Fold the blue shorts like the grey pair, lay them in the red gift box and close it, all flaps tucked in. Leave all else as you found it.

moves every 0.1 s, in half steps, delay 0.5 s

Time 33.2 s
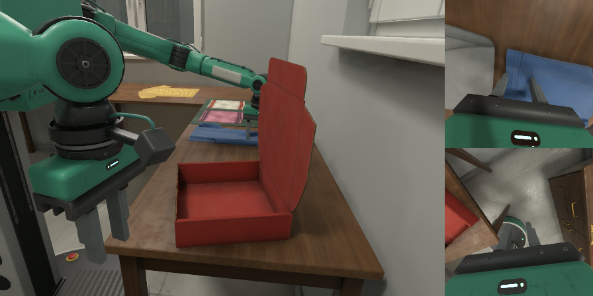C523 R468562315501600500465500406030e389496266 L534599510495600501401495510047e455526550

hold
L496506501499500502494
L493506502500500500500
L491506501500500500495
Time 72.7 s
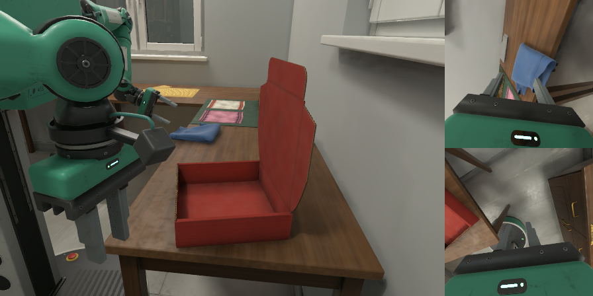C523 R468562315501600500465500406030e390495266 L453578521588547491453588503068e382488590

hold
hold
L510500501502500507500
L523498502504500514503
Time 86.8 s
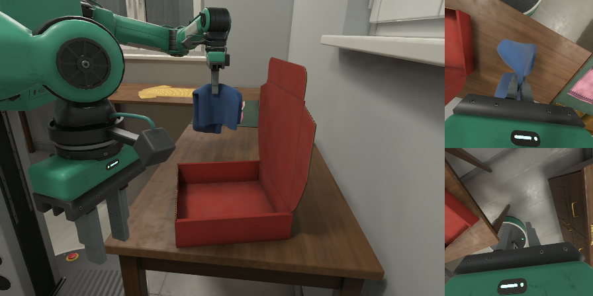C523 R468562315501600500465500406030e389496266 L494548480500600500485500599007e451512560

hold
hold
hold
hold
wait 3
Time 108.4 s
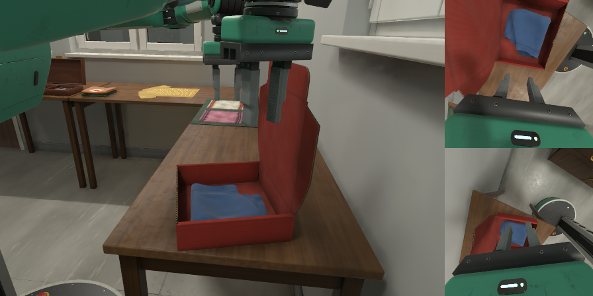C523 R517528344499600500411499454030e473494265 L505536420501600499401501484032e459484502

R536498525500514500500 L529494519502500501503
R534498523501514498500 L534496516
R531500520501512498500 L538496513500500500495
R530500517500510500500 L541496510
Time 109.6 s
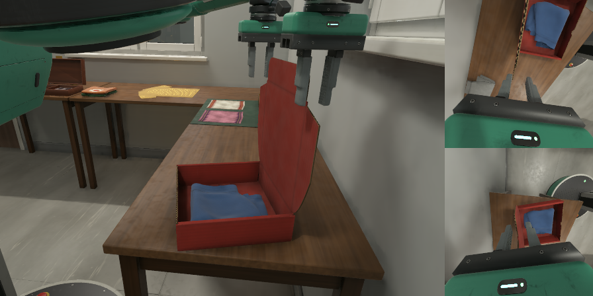C523 R539527361500600500401500484030e484488287 L526527435500600500401500484030e460481500

hold
hold
R499498497
hold
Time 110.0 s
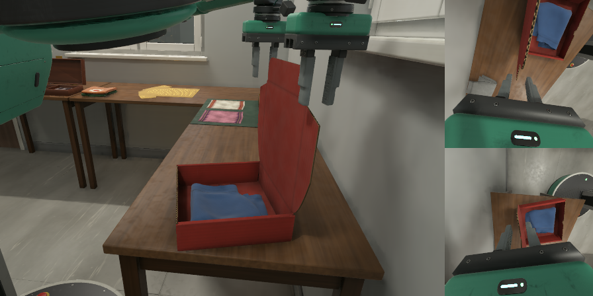C523 R539527361500600500401500484030e484488287 L527527435500600500401500484030e460481500

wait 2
R495506502500500500497 L499504497500500500496
R494512504498500499490 L502510494500500500492
R497516503498500499495 L502516494
R499520504500500500497 L501520496501500498495
R497522501 L501522498
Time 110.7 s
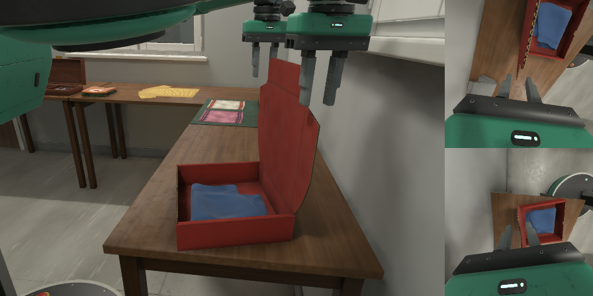C523 R539527360500600500401500484030e484488287 L527527435500600500401500484030e460481500

R497520501500500500496 L498520499500500500497
R498516499 L497516501
R498514499 L497512501
R496508499 L497506501
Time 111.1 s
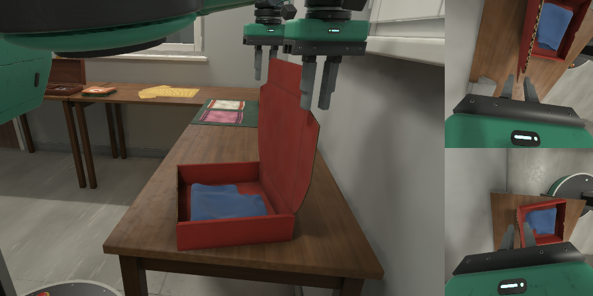C523 R539530361500600499401500484022e484490287 L528530434500600500401500484017e461483499

hold
hold
R497498501500500500493 L496498499500500500493
hold
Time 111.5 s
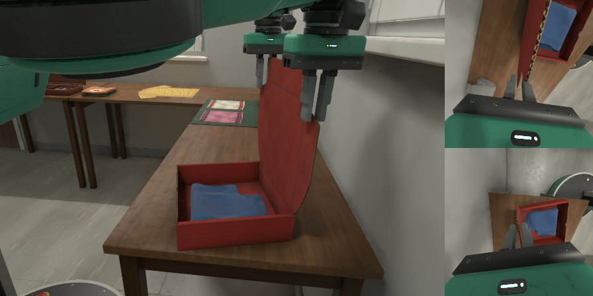C523 R539535361500600499401500484014e484492287 L528534434500600500401500484014e461485499

R498498499
hold
hold
hold
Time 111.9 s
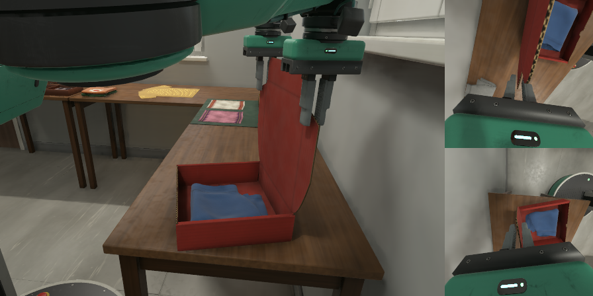C523 R539535361500600499401500484014e484492287 L528535434500600500401500484014e461485499

R497498497501508498500 L496498499500492500500
R495498496503518499500 L496498499500482500500
R493498495502524501500 L492498497500478500500
R492498499500526500500 L491498497500474500500
R489498500500530500500 L490498499500470500500e501494498
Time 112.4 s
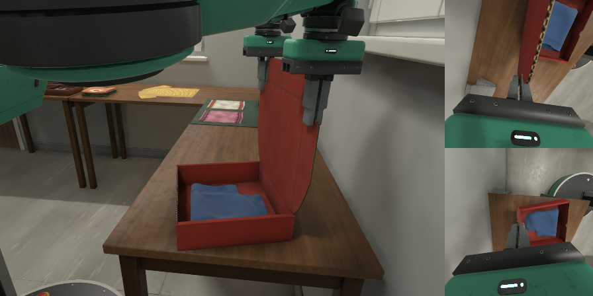C523 R539535361500600499401500484004e484492287 L528535434500600500401500484005e461485499

R489498500500532500500 L490496499500468500497
R489498502500534500500 L489498496500466500500
R489498502500536500500 L489498494500464500505
R489498502500538500500 L489498494500462500505
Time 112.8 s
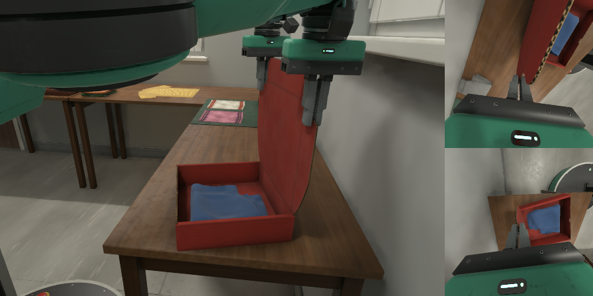C523 R538535361500600500400500501005e484492285 L527535433500600500405500468005e461485499

R488498504500538500500 L490498492500462500500
R488498504500538500500 L490498492500462500500
R487498506500538500500 L491498490500462500497
R489498507500536500500e502496507 L491498488500464500500e505494491
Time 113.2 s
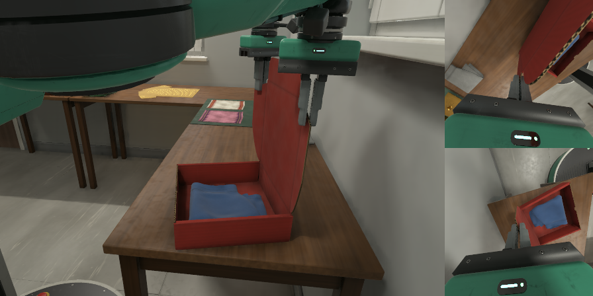C523 R536535361500600500404500527006e483493285 L525535433500600500416500445008e460484500

R490498505500534500500 L494498492500466500505
R491498507502532501500 L494498492498470499500
R493498508502528501500 L494498492498472499500
R494498506500524500500 L494498492500476500500
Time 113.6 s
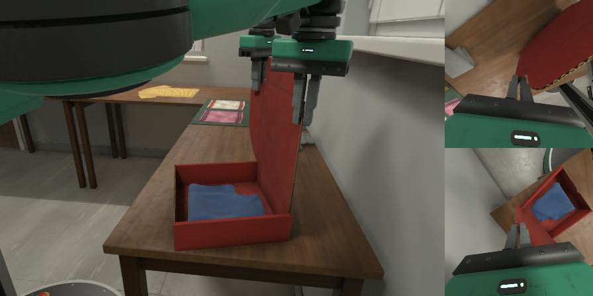C523 R534535362500600500415500553007e483493284 L523535431500600500435500424003e460484500

R494498504500520500500 L495498490500480500497
R496498505500512500500
L499498497498496499500
L498498499498500499505
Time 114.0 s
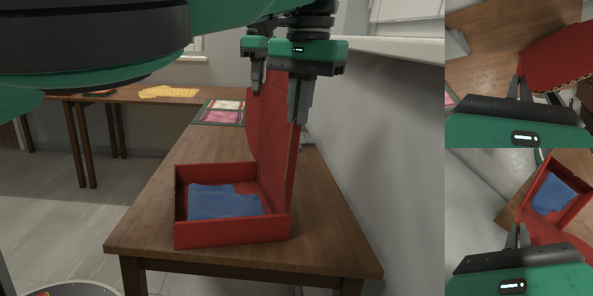C523 R533535363500600500430500571006e483492284 L523535430500600500456500410007e460483500

hold
hold
hold
L497498497500500500500
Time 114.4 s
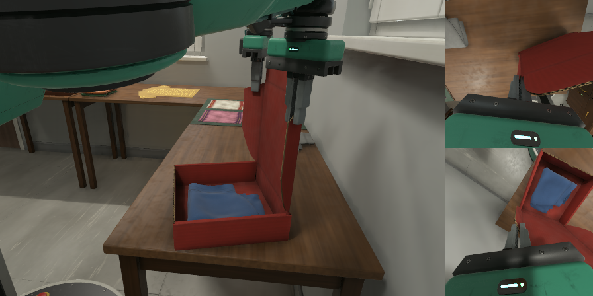C523 R532535363500600500437500578006e483492285 L522535429500600500464500407002e461483499

hold
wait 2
R497498501502510501500 L496498494498490499500
R497498501502520501500 L494498492498480499500
R497498503502526501500 L494500492497476501500
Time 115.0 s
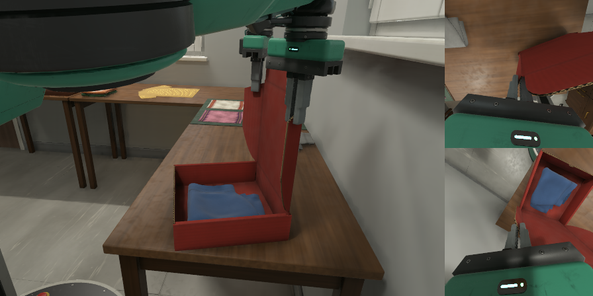C523 R532535363500600500437500578006e483492285 L522535429500600501464501407006e461483499

R494498504502528501500 L494500492497474501497
R494498506501532498500 L495498490498470499500e505496493
R493498508501536498500 L495498490500466500500
R494498506500536500500 L496498492500464500505
R495498507500536500500 L496500492500464500500
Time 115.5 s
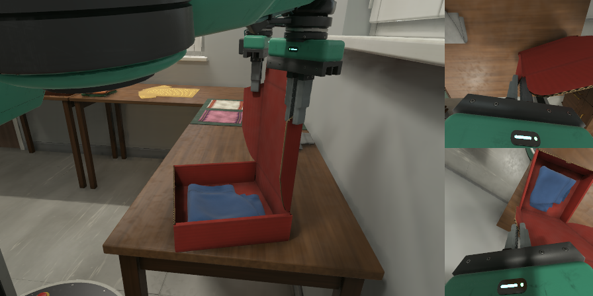C523 R532535364499600500445500583006e483493285 L522535429500600500474500403006e461483499

R495498509500536500500 L497498490500466500500
R495498509502534501500 L497498490500466500497
R495498507502530501500 L497498490498470499500
R497498503500526500500 L498498495498472499505e502496494
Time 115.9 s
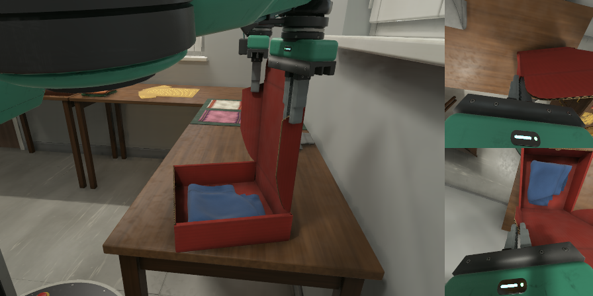C523 R531535365500600501467499594007e484493285 L521535427500600500497500400003e461482498

R497498503500522500500 L498498495500478500500
R497498503500514500504 L498498495500486500505
R498498499500496500500 L497498497497504501500
R496498499500478500510 L496500501497522501506
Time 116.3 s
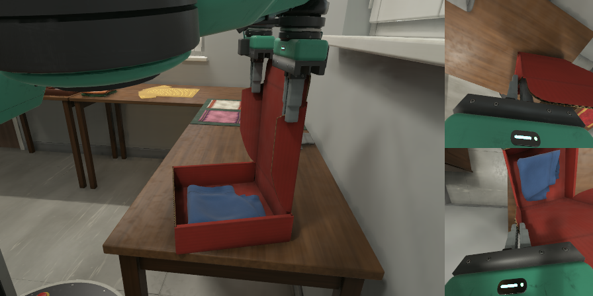C523 R530535367500600501493499600007e484493286 L521535425500600500523500403002e462483497

R494498498500468500500 L494500504500532500500
R495498496500464500507 L494500504500536500507
R496498492502462501500 L494500504499536502500
R498498493502464501505e498498495 L494500504501536503505
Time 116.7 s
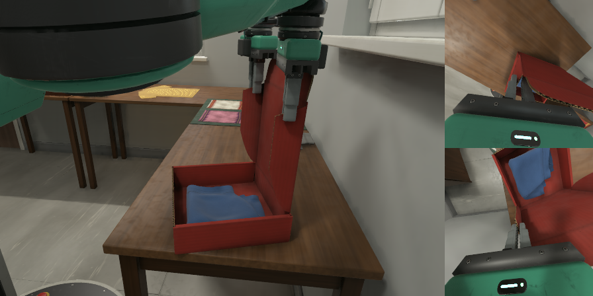C523 R530535367500600500505500600011e484493287 L521535424501600500534500406011e462481497

R498498493501468498500 L495500507500532500500
R498498495501472498504 L495500507501528498504
R498498495500476500500 L497498508500524500500
R499498496500482500500 L498496506500518500500
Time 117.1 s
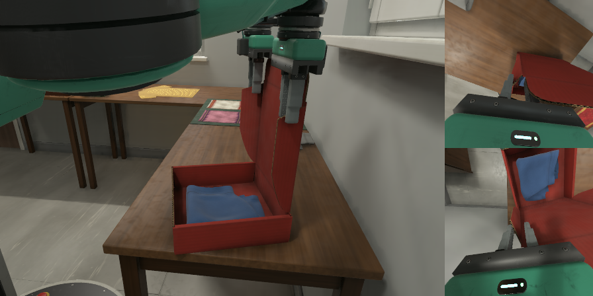C523 R530535366500600500480500598025e484493286 L521535425500600499511499401025e461483498

R499498497500490500500 L499498504500510500500
R498498499
R498498499
hold
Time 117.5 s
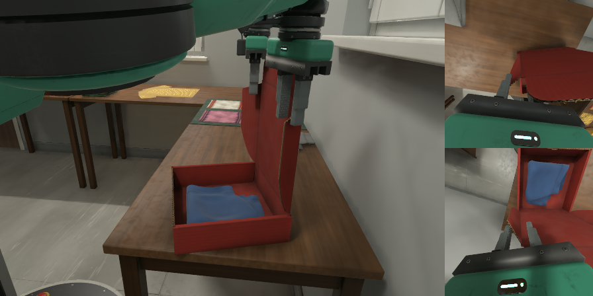C523 R530535365500600501458499591034e483493285 L520535427500600500487500401034e461483499

R498496499 L496494499
R498488499 L496476499
R496476499 L498458499
R496468499 L498446499500504500500e501472492
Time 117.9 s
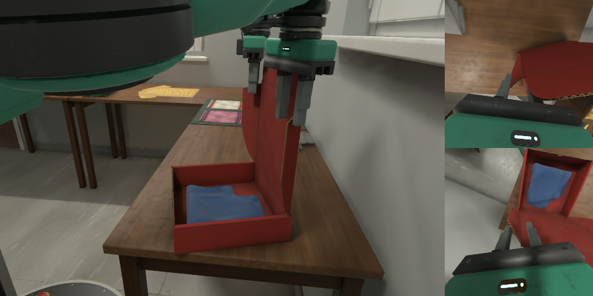C523 R530535365500600501452499588034e483493285 L520535427500600500480499402034e461483499

R496468499500500500503 L497442497500510500500
R497476501502502501500 L498438489501518498500
R497484501504504501492 L500438481501526498503
R498492499506506502500 L501442473500530500500
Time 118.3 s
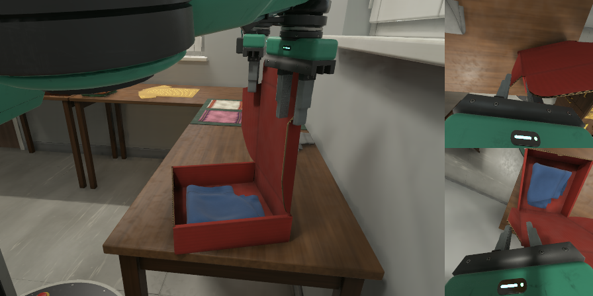C523 R530534364500600501452499588034e483492285 L520532427500600499481499402034e461481499

R499496497508508503494 L501452468502530501496
R499500496509508503500 L502470471502532501500
R499500496511510504495 L503486473500534500500
R500498494511510504500 L503496473500534500500e513498475
